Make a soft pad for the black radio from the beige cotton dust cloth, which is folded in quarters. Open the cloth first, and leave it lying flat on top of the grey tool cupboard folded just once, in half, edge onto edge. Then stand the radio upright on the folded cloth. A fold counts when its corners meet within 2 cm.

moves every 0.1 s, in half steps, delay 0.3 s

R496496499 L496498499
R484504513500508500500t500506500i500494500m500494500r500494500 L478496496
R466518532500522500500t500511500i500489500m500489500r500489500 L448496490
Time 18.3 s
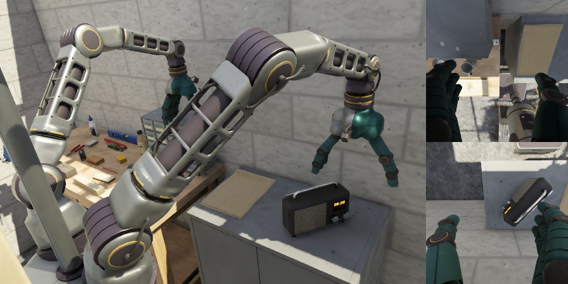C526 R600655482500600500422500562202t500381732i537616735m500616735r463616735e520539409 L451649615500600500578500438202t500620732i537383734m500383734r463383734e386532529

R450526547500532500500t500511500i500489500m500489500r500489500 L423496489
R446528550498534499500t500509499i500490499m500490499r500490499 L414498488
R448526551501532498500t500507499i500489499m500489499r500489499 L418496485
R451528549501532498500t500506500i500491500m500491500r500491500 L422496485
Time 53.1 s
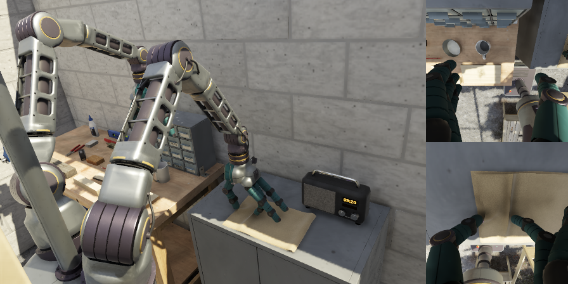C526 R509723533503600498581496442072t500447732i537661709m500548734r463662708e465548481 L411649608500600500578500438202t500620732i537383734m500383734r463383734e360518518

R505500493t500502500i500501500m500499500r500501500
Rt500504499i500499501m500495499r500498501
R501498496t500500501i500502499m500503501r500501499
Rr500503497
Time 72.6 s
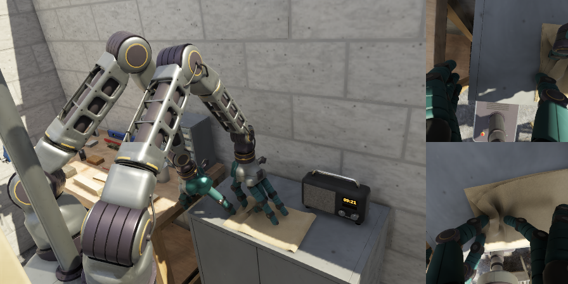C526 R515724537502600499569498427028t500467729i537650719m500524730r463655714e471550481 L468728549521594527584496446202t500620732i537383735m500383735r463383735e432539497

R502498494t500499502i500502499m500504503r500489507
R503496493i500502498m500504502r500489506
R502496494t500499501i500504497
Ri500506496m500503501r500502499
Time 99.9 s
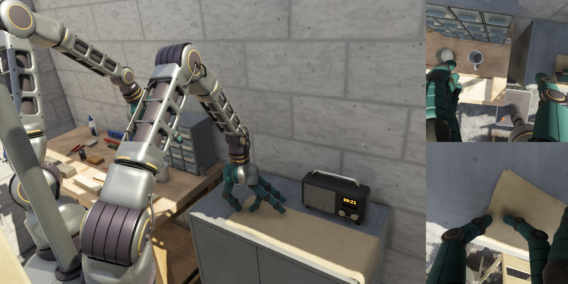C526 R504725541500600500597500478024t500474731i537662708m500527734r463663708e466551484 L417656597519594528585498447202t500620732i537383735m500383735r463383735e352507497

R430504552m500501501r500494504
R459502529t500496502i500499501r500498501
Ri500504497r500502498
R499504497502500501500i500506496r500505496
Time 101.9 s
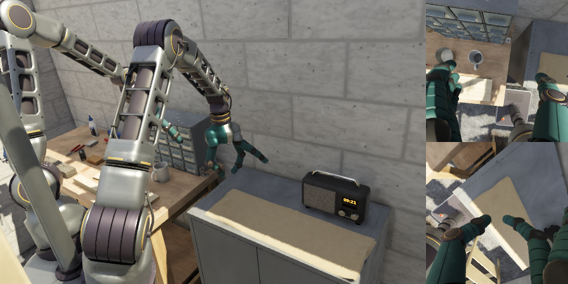C526 R496681552500600501593499537029t500470732i537664707m500527735r463663707e464529464 L417656597519594527585498447202t500620732i537383735m500383735r463383735e352507497

L499496497
hold
R498512495
R495548492
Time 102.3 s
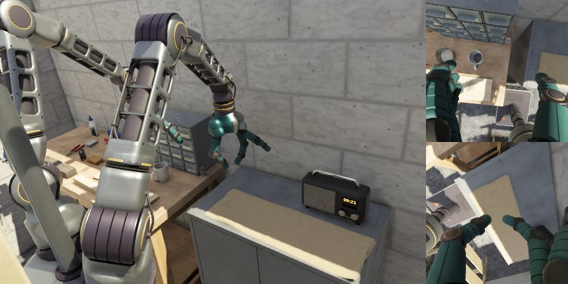C526 R499673550500600501589500546029t500470732i537664707m500527735r463664707e466527461 L417656597519594528585498447202t500620732i537383735m500383735r463383735e352507497

R494584487
R494600487
R495598490
R494596487501502498500
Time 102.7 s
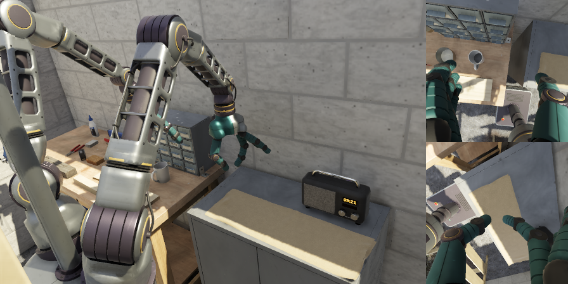C526 R498683549500600500589501546029t500470732i537664707m500527735r463664707e467531465 L417656597519594528585498447202t500620732i537383735m500383735r463383735e352507497

R492596486
R492596486
R494590487
R495578490
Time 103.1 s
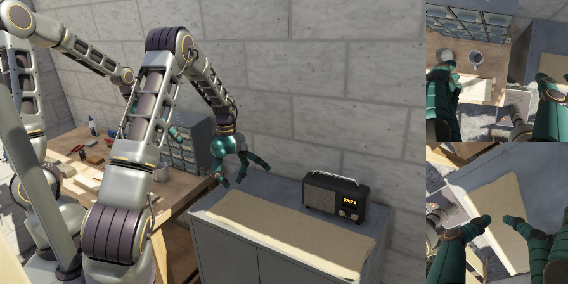C526 R497701548500600498589501545029t500470732i537664707m500527735r463664707e468540474 L417656597519594528585498447202t500620732i537383735m500383735r463383735e352507497

R497560492
R498544495
R500530496
R501514496
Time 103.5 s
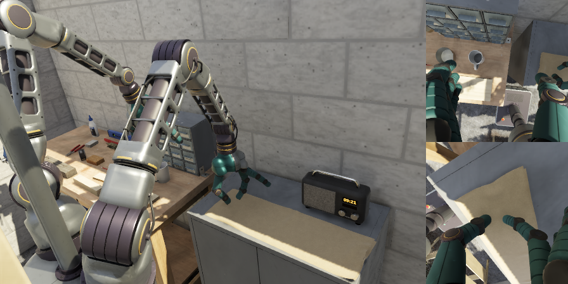C526 R496720547500600499589500545029t500470732i537664707m500527735r463664707e470549481 L417656597519594528585498447202t500620732i537383735m500383735r463383735e351507497

hold
Rm500501500
hold
hold
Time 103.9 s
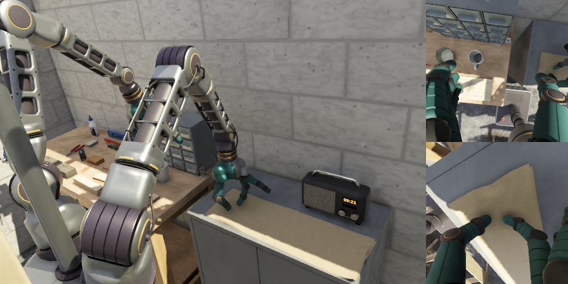C526 R496725546500600499589500545029t500470732i537664707m500527734r463664707e471551482 L417656597519594528585498447202t500620732i537383735m500383735r463383735e352507497

Rt500499500 L501496496
hold
Rt500499501m500502501
R496502500t500499501
R486504508
R477504515
R473504520
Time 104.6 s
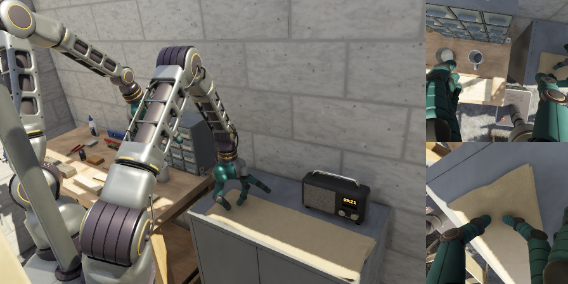C526 R496725546500600499589500545029t500470732i537664707m500527734r463664707e471551482 L417656597519594528585498447202t500620732i537383735m500383735r463383735e352507497

R471502519t500498501
R473502520
R477504515
R484504507t500497501
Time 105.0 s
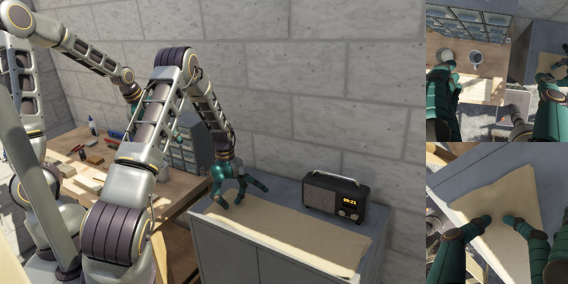C526 R492725550500600499589500545029t500471732i537664707m500528734r463664707e467552484 L417656597519594528585498447202t500620732i537383735m500383735r463383735e352507497

hold
hold
hold
R499466497502496501500
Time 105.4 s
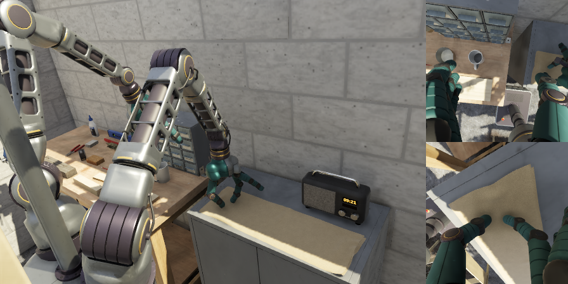C526 R488725553501600499589500545029t500471732i537664707m500528735r463664707e465553485 L417656597519594528585498447202t500620732i537383735m500383735r463383735e352507497

R501432496502492501500
R508408495502490501500m500499500
R515408489499490502500t500501500
R529412486499490502500
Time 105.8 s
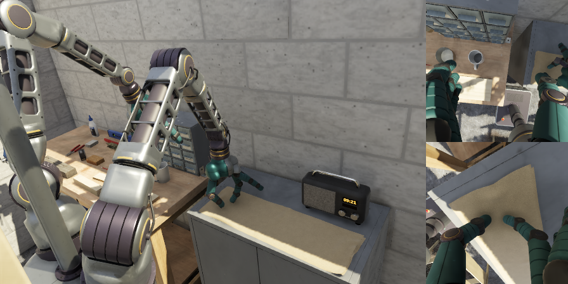C526 R488719553500600500588500548032t500468732i537664707m500529735r463664707e465548482 L417656598519594527585498447202t500620732i537383735m500383735r463383735e352507497

R541414482499490502500
R549416478497490501500
R552414477497490501500
R552414477498490499500
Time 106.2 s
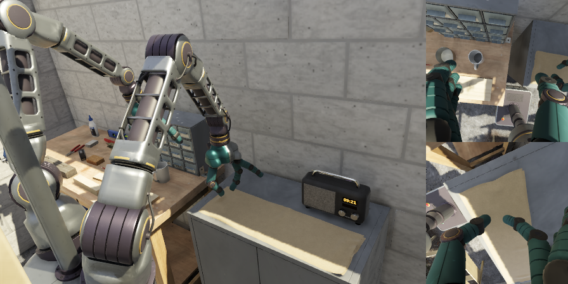C526 R492704551500600501585499553031t500469732i537664707m500528735r463664707e468538472 L417656597519594527585498447202t500620732i537383735m500383735r463383735e352507497

R547420478498490499500
R530448484
hold
hold
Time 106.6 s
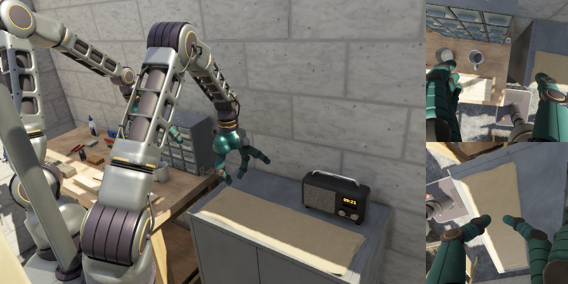C526 R503687547500600501580499559030t500469732i537664707m500528735r463664707e472530462 L417656597519594527585498447202t500620732i537383735m500383735r463383735e352507497

R500498500
R501496498m500501500
Rt500488504i500494505m500513503r500494505
Rt500459509i500481515m500539508r500479516
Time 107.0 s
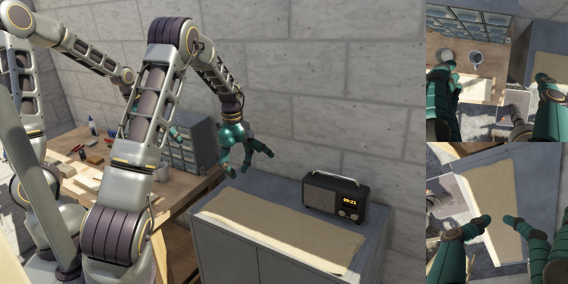C526 R505683546500600500579500561030t500469732i537664707m500528735r463664706e473530461 L417656597519594527585498447202t500620732i537383735m500383735r463383735e352507497

Rt500433505i500466522m500556505r500471520
Rt500435498i500470518m500557499r500468518
Rt500449491i500472513m500549492r500473513
Rm500533493r500483508
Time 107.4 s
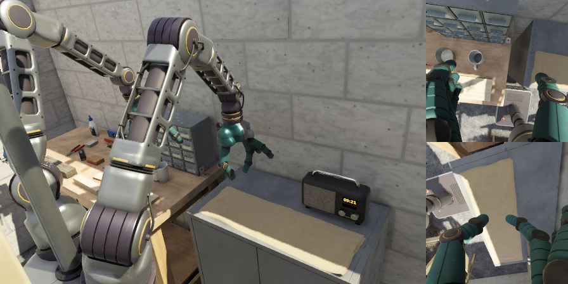C526 R505683546500600500580500561104t500433741i537645721m500565743r463645721e473530461 L417656597519594528585498447202t500620732i537383735m500383735r463383735e352507497

Rt500485495
hold
R501494496t500501499i500497500m500499499r500497500
R508468495500498500500t500513499i500492500m500493499r500492500
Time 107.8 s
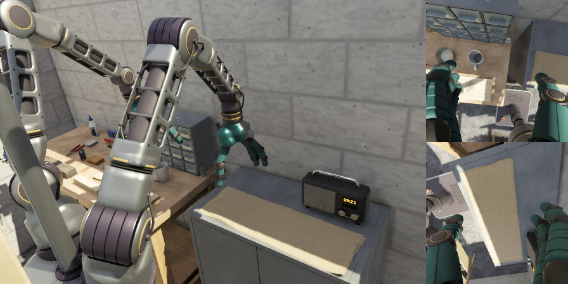C526 R505683546500600500580500561200t500386734i537618734m500614735r463619734e473530461 L417656597519594527585498447202t500620732i537383735m500383735r463383735e352507497

R521434491500494500500t500512500i500488500m500488500r500488500
R549436485502492501500t500509499i500488500m500488500r500488500
R580466475500492500500t500505500i500488500m500488500r500489500
R602496469499494502500t500505500i500488500m500489500r500489500
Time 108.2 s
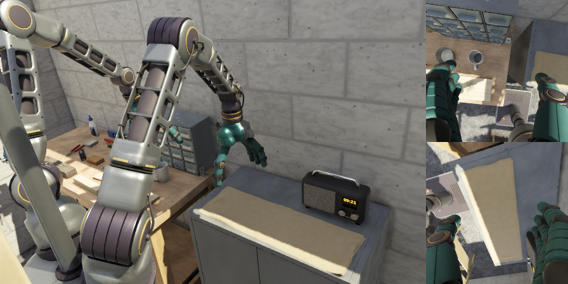C526 R506679545500600500579500562191t500391732i537611735m500610735r463611735e473528458 L417656598519594527585498447202t500620732i537383735m500383735r463383735e352507497

R606502470499494502500t500505500i500488500m500489500r500489500
R603500472500494500500t500506500i500488500m500488500r500489500
R600496470501494498500t500507500i500488500m500488500r500489500
R598496469501494498500t500508500i500488500m500488500r500489500
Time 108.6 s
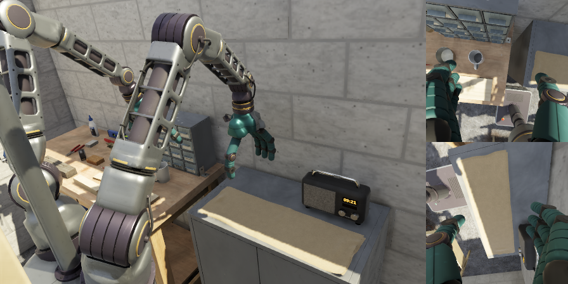C526 R525673541499600500575501566165t500400732i537592735m500593735r463594735e482530454 L417656597519594528585498447202t500620732i537383735m500383735r463383735e352507497

R598498469501494498500t500509499i500488500m500488500r500489500
R600500470501494498500t500509499i500495500m500495500r500490500
R600500470501494498500t500510499i500496500m500496500r500495500
R600498470501494496500t500510500r500497500
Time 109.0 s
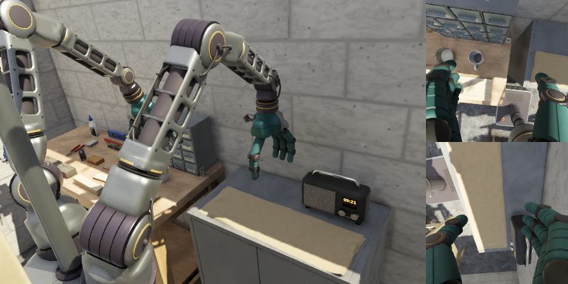C526 R546673535499600500571501570140t500409732i537577734m500577735r463580735e492535452 L417656597519594528585498447202t500620732i537383735m500383735r463383735e351507497

R597496471501494496500t500503500i500499500m500499500r500499500
R597498471501494498500t500507501i500495500m500494500r500494500
R599498472501494498500t500503500i500499500m500499500r500499500
R599500472t500505500i500498500m500499500r500499500
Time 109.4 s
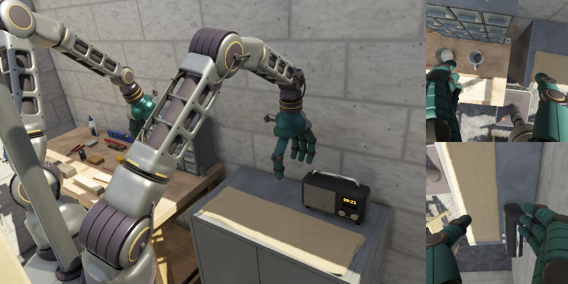C526 R564673530499600500568501573128t500418732i537574734m500574735r463575735e502542451 L417656597519594528585498447202t500620732i537383735m500383735r463383735e351507497

R599498472501496496500i500502500m500502500r500502500
R597498471501494496500
R594498472501492496500r500501500
R566498480t500501500
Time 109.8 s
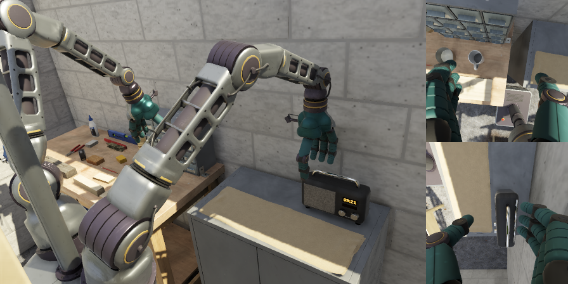C526 R587673524498600500565501576121t500423732i537572734m500572735r463572735e512552450 L417656597519594528585498447202t500620732i537383735m500383735r463383735e351507497

R527498491
hold
hold
R494494500501500498500
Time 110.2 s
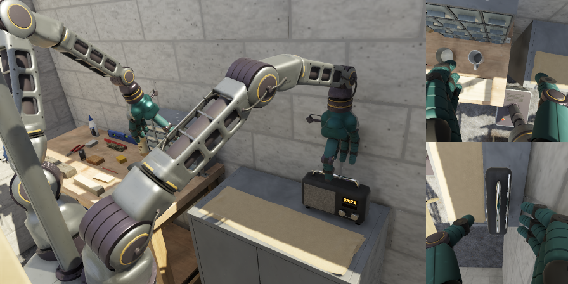C526 R602673520498600500562501579121t500423732i537573734m500573735r463573735e519562450 L417656597519594528585498447202t500620732i537383735m500383735r463383735e351507497

hold
R497510501t500504500i500495500m500496500r500496500
R490540503t500505500m500495500r500495500
R486568503500502500500i500495500m500495500r500495500
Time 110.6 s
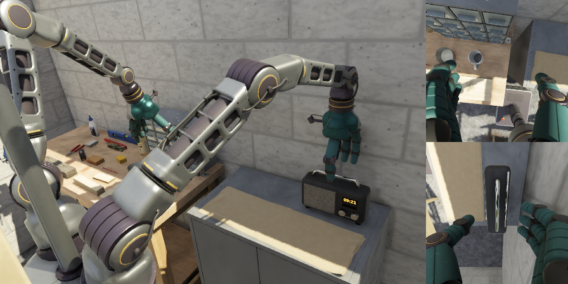C526 R601673520500600500562500579121t500423732i537573734m500573735r463573735e518560450 L417656597519594528585498447202t500620732i537383735m500383735r463383735e351507497

R487578501t500505500i500495500m500495500r500495500
R491572501501502498500t500505500m500496500r500496500
R494564498t500501500i500499500m500499500r500499500
R494560498t500506500i500497500m500497500r500497500
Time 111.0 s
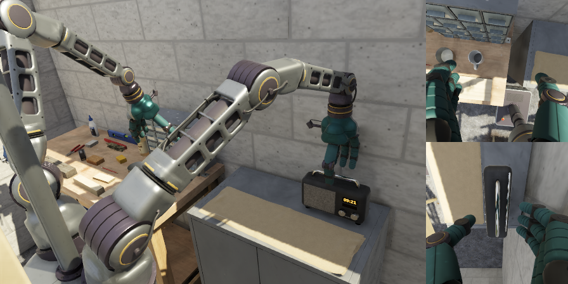C526 R600683521499600500562501578112t500428732i537568734m500568735r463568735e519564452 L417656597519594528585498447202t500620732i537383735m500383735r463383735e351507497

R497558497t500501500i500499500m500499500r500499500
R499550497t500505500i500497500m500497500r500497500
R499528497t500499500i500500501m500501500r500500499
R498504499t500499500i500501500m500501500r500501500
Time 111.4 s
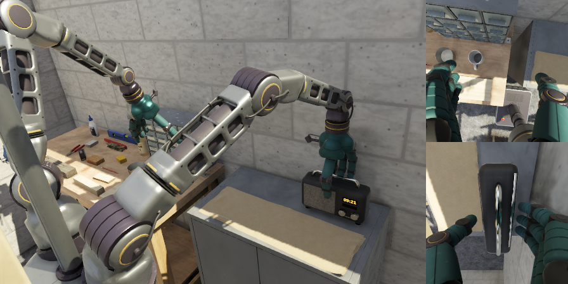C526 R599697521500600500563500578104t500432732i537565734m500565735r463565735e521569454 L417656597519594528585498447202t500620732i537383735m500383735r463383735e351507497

Rt500499500i500501500m500501500r500501500
hold
hold
hold
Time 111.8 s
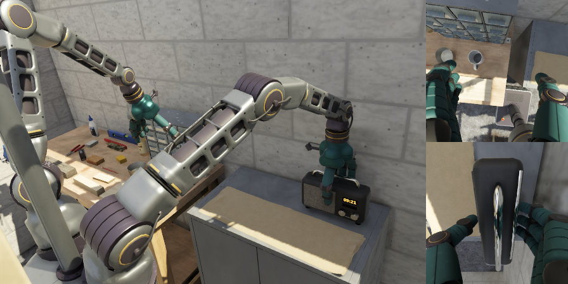C526 R599703521500600500563500578104t500433732i537565735m500565735r463565734e522571454 L417656597519594528585498447202t500620732i537383735m500383735r463383735e351507497

R498496499
R496496500
hold
hold
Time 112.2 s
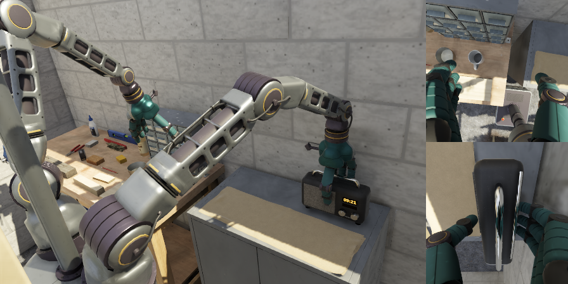C526 R599703521500600500563500578104t500433732i537565735m500565735r463565734e522571454 L417656597519594528585498447202t500620732i537383735m500383735r463383735e351507497

hold
R499496497t500504500i500496500m500496500r500496500
Rt500510500i500490500m500490500r500490500
Rt500512500i500488500m500488500r500488500
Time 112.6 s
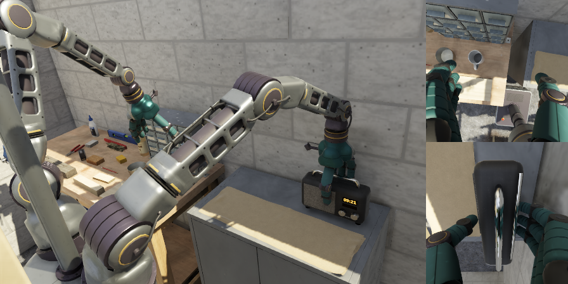C526 R599703522500600500563500578104t500433732i537565735m500565735r463565734e521571454 L417656597519594528585498447202t500620732i537383735m500383735r463383735e351507497

Rt500512500i500488500m500488500r500488500
Rt500512500i500501500m500501500r500501500
Rt500502499i500499499m500499499r500499499
Rt500510498i500493499m500493499r500493499
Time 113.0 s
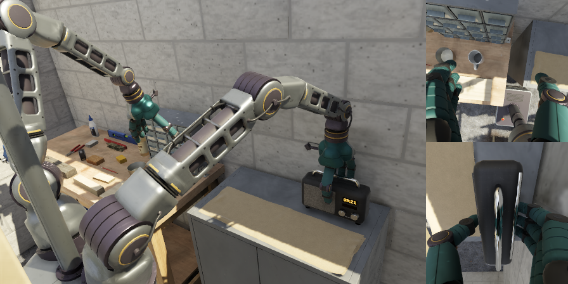C526 R599703522500600501563499578083t500443732i537555735m500555735r463555735e522571454 L417656597519594528585498447202t500620732i537383735m500383735r463383735e351507497

Rt500518496i500485498m500485498r500485498
Rt500523495i500484498m500485498r500485498
Rt500525494i500484497m500484497r500484497
hold
hold
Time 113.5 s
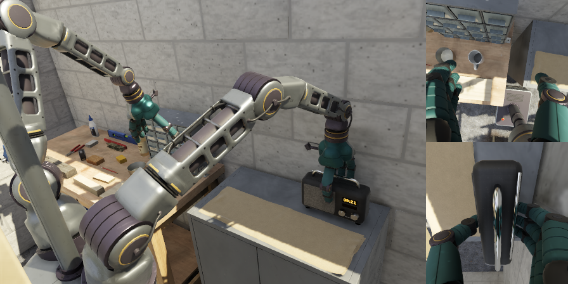C526 R599703522500600500563500578080t500446732i537554735m500554734r463554734e522571454 L417656597519594528585498447202t500620732i537383735m500383735r463383735e351507497

R497468497m500485498r500485498
R489444496
R461436496
R426444493
R401466489498498499500
R395478489
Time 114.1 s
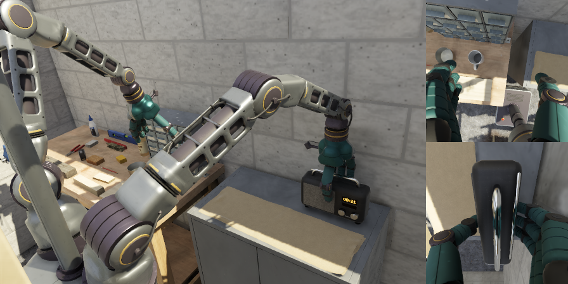C526 R598698521500600501563499578080t500446732i537554735m500554735r463554735e519564452 L418656597519594527585498447202t500620732i537383735m500383735r463383735e351507497

R394488487
R396492487497498503500
R396490487
R394490487e459464506
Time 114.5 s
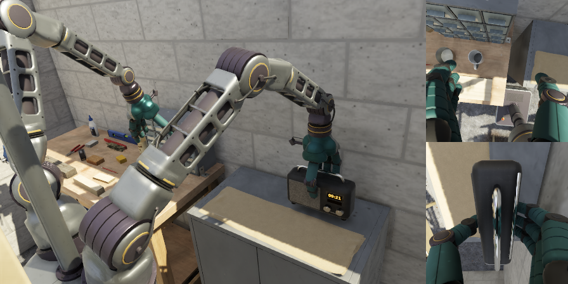C526 R578694519502600501562498578080t500446732i537554735m500554735r463554735e509547449 L417656597519594527585498447202t500620732i537383735m500383735r463383735e351507497

R394488487e459466506
R396490487e461470506
R397494488497498503500
R404502488
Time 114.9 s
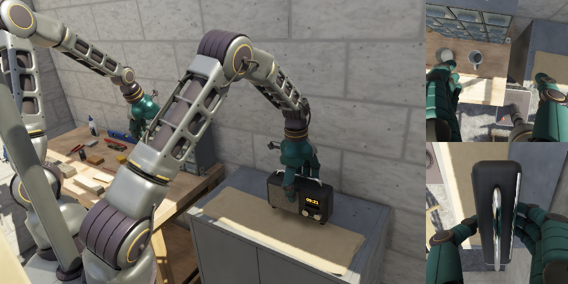C526 R557695516502600501562498579080t500446732i537554735m500554735r463554735e499537447 L417656597519594527585498447202t500620732i537383735m500383735r463383735e352507497

R435518492
R472532495
R499532497
R503520497
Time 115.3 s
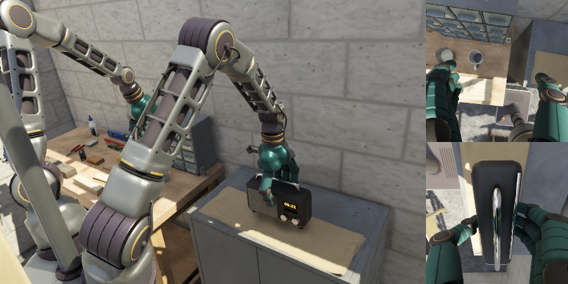C526 R536696514501600501561499579080t500446732i537554735m500554735r463554735e492531448 L417656597519594527585498447202t500620732i537383735m500383735r463383735e352507497

R501502496
hold
hold
hold
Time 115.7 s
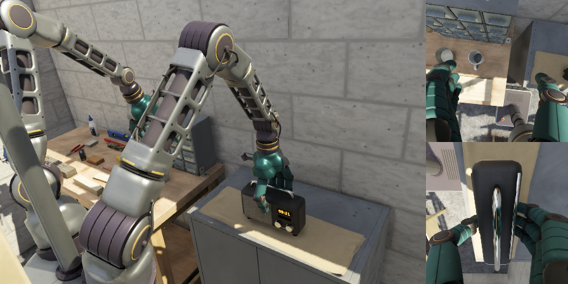C526 R535703514500600499561500579080t500446732i537554734m500554735r463554735e494534450 L417656598519594527585498447202t500620732i537383735m500383735r463383735e352507497

R499500497t500519496i500489498m500489498r500489498
Rt500506499i500496500m500496500r500496500
Rt500499500i500501500m500501500r500501500
Rt500499500
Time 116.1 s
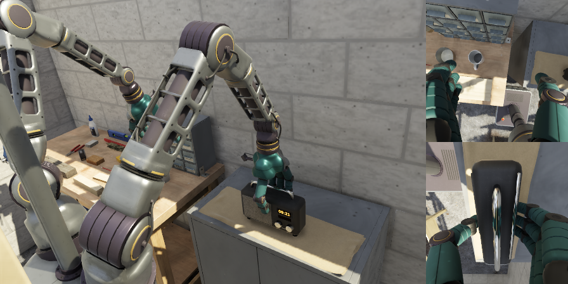C526 R535703514500600500561500579080t500446732i537554734m500554735r463554735e494534450 L417656597519594528585498447202t500620732i537383735m500383735r463383735e352507497

Rt500499500i500502500m500502500r500502500
Rt500498500i500502500m500502500r500502500
Rt500494500i500506500m500506500r500506500
Rt500490500i500509500m500509500r500509500
Ri500506500m500506500r500506500
Rt500495500
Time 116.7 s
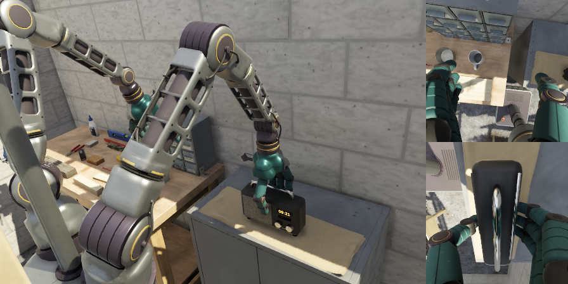C526 R535703514500600499561500579088t500442732i537558735m500558735r463558735e494535451 L417656597519594528585498447202t500620732i537383735m500383735r463383735e352507497

hold
hold
R501460498t500494500i500505500m500505500r500505500
R501424498502500501500t500489500i500511500m500511500r500511500
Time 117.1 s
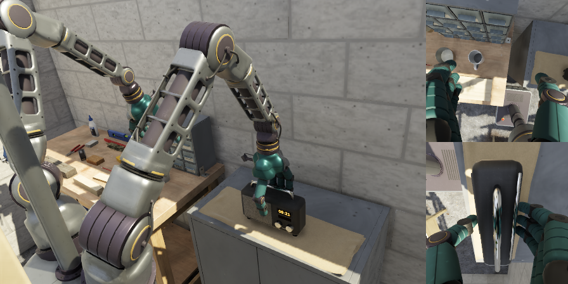C526 R535703514500600499561500579101t500434732i537564735m500564735r463564735e494535451 L417656597519594528585498447202t500620732i537383735m500383735r463383735e352507497

R501400498t500487500i500513500m500513500r500513500
R498404495
R501406498
R501406498
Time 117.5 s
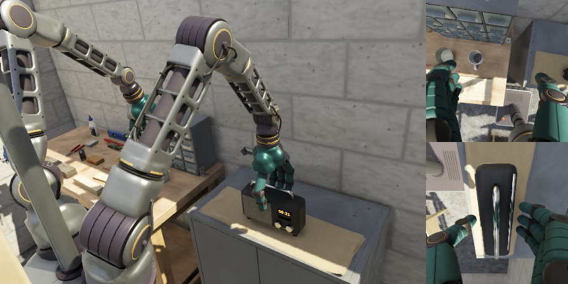C526 R535692514500600501561499579120t500425732i537573735m500573735r463573735e491528444 L417656597519594527585498447202t500620732i537383735m500383735r463383735e352507497

R497406492
R491406484t500499500
R479406472
R473412464
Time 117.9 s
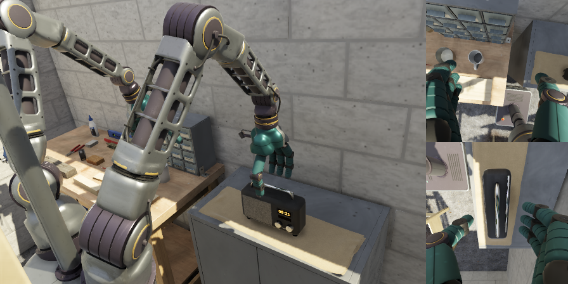C526 R534673514500600501561499579128t500421732i537577735m500577735r463577735e487521435 L417656597519594527585498447202t500620732i537383735m500383735r463383735e352507498

R480442473
hold
hold
hold
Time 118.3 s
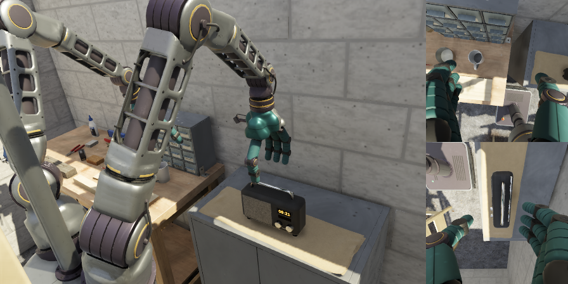C526 R530657508501600502561498579129t500420732i537577735m500577735r463577735e482514423 L417656597519594527585498447202t500620732i537383735m500383735r463383735e352507498

R499496497
hold
R496494494
R496496494
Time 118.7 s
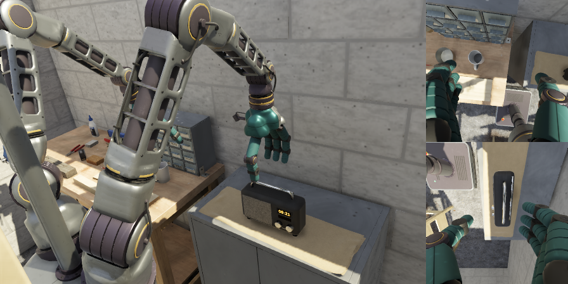C526 R530657508500600500561500579129t500420732i537577735m500577735r463577735e482514424 L417656597519594527585498447202t500620732i537383735m500383735r463383735e352507498

R498496495
hold
hold
hold
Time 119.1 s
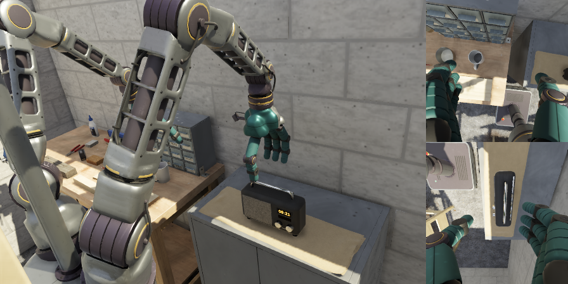C526 R530657508500600500561500579129t500420732i537577735m500577735r463577735e482514424 L417656597519594528585498447202t500620732i537383735m500383735r463383735e352507497

hold
hold
hold
hold
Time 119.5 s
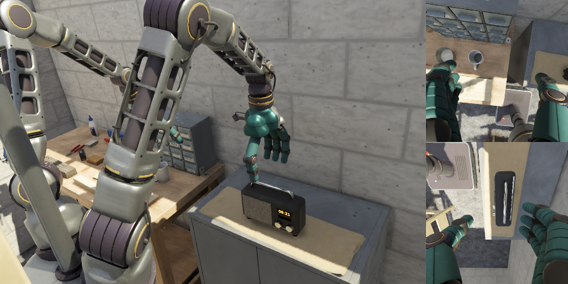C526 R530656508500600500561500579129t500420732i537577735m500577735r463577735e482514424 L417656597519594528585498447202t500620732i537383735m500383735r463383735e352507497

hold
hold
hold
hold
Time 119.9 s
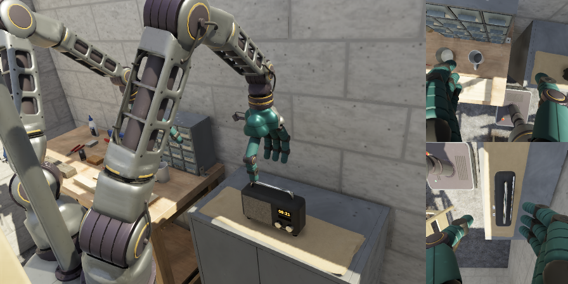C526 R530656508500600500561500579129t500420732i537577735m500577735r463577735e482514424 L417656597519594528585498447202t500620732i537383735m500383735r463383735e352507497

done
